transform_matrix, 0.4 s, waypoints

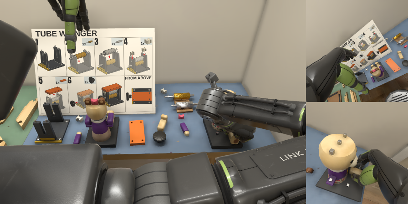R 372 -472 37, 34 -3 -94, -3 -100 2, 15, tips 15 33 124, 25 62 125, 4 63 125, -10 43 56, -22 42 51. L 355 -63 361, 0 0 -100, -100 0 0, 96, tips 15 12 123, 21 -106 124, 4 -106 125, -13 -107 122, -28 -104 102. Camera -109 -205 546, 78 -3 -62, -4 -100 0
right matrix: 0.938 -0.028 0.344 0.372 -0.018 -0.999 -0.033 -0.472 0.345 0.024 -0.938 0.037; gripper: 0.015; thumb: 0.015 0.033 0.124; index: 0.025 0.062 0.125; middle: 0.004 0.063 0.125; ring: -0.010 0.043 0.056; little: -0.022 0.042 0.051
left matrix: 0.000 -1.000 0.000 0.355 -1.000 0.000 0.002 -0.063 -0.002 0.000 -1.000 0.361; gripper: 0.096; thumb: 0.015 0.012 0.123; index: 0.021 -0.106 0.124; middle: 0.004 -0.106 0.125; ring: -0.013 -0.107 0.122; little: -0.028 -0.104 0.102

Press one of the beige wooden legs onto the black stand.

right matrix: 0.945 -0.027 0.326 0.371 -0.019 -0.999 -0.030 -0.472 0.327 0.023 -0.945 0.030; gripper: 0.000; thumb: 0.015 0.061 0.112; index: 0.023 0.051 0.122; middle: 0.005 0.047 0.117; ring: -0.010 0.043 0.055
left matrix: 0.001 -1.000 0.000 0.355 -1.000 -0.001 0.001 -0.063 -0.001 0.000 -1.000 0.361
